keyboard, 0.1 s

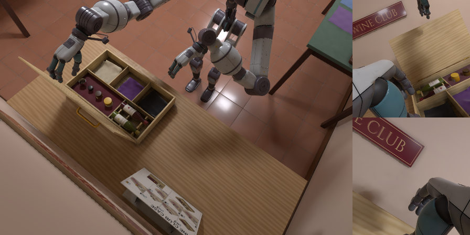R -405 870 563, -28 88 -38, -53 -47 -71, 55, tips 21 20 153, 30 96 155, 6 96 154. L 79 1081 757, -33 93 -14, 57 31 76, 45, tips 22 -25 153, 30 -91 155, 6 -91 154. Base. Camera 2197, 7 91 40, 100 -8 0

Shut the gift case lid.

R> s1
